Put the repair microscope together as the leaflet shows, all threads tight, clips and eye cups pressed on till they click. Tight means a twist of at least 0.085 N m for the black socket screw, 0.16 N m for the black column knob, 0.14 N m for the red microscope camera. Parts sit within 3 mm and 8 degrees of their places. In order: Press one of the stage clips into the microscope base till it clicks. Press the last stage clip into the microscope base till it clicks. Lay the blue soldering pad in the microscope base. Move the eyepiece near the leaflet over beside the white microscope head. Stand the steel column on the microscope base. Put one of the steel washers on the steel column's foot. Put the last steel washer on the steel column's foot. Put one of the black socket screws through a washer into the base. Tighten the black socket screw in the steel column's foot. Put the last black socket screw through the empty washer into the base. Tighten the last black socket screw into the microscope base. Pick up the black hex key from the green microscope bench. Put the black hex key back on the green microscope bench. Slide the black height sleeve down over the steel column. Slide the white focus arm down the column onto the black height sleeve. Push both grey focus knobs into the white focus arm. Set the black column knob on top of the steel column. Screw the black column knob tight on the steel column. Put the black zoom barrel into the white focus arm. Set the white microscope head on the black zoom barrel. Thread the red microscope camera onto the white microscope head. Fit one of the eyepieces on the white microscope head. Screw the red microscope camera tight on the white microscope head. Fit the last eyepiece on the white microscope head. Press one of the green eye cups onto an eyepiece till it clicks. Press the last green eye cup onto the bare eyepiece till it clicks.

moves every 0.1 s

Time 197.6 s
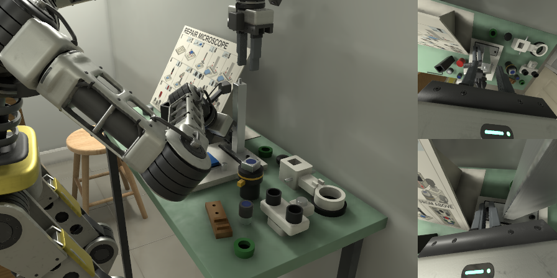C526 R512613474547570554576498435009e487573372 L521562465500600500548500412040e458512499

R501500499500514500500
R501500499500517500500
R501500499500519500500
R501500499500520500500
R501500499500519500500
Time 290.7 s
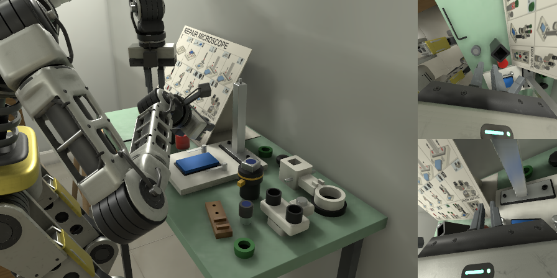C526 R498601471548551571562537431013e470583359 L464586484501600500600499497018e432512546

R488491499513506505500 L476522511500485500500e488507511
R488491500513506505500 L477523512500484500500
R488492500513505505500 L477524512500484500500
R488492499513505504500e477510496 L477524511500485500500
R488491499513506504500e475510497 L477524510500486500500
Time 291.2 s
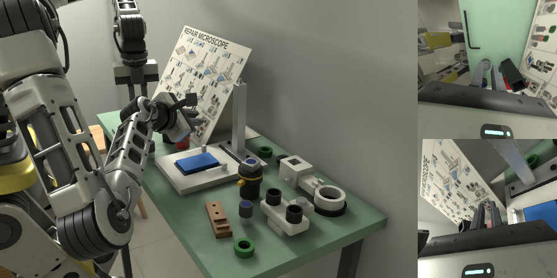C526 R492596470552537577551559437013e458589357 L451599490500600500597500526018e425518553

R488491499513506505500 L477524508500487500500
R489493499511505505500 L476524504500489500500
R491494499510504503500 L476524500500492500500
R494495499507503502500 L479523498500494500500
R497497500504502502500 L483520498500496500500
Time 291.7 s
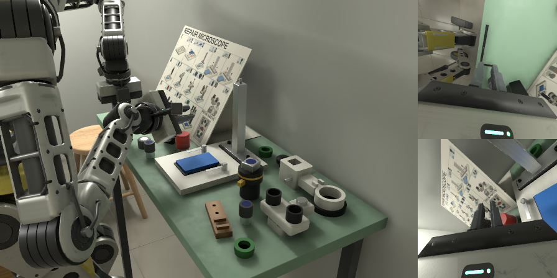C526 R486592470557524579540575448013e444593357 L437613492500600500589500546018e420528556

R499499500502501501500 L489515498500498500500
L495510499
L499505499
hold
hold
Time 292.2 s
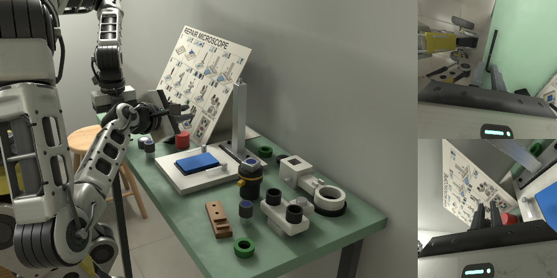C526 R485591470557523579539577449013e443593357 L434618492500600500588500548018e420532556

hold
L500501500
L500504501
L500507501e497509500
L500508501e495512501
L500507501e497509500
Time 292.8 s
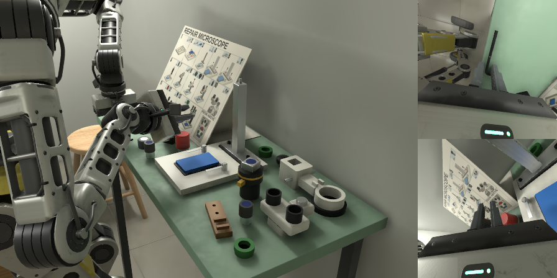C526 R485591470557523579539577449013e443593357 L434621492500600500588500548018e419535556

L500505500e500505499
Le501501499
hold
hold
hold
